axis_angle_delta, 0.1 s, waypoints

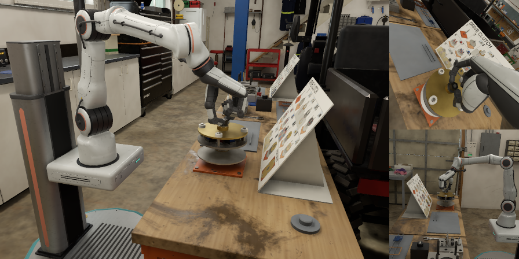R 596 -100 133, 0 0 -100, 85 53 0, 0, tips 9 52 154, 41 81 157, 9 62 100, -14 58 89, -30 58 80. Base. Camera 718 -954 419, -23 91 -33, 97 25 1

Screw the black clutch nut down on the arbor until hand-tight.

position: -0.1 -0.1 0.0; rotation: -0.15 -0.03 -0.99 0.5; thumb: 0.4 0.3 -0.1; index: -0.4 -0.6 -0.2; middle: 0.0 0.0 -0.2; ring: 0.0 0.0 -0.1; little: 0.0 0.0 -0.1
base: 0.0 0.0 0.0
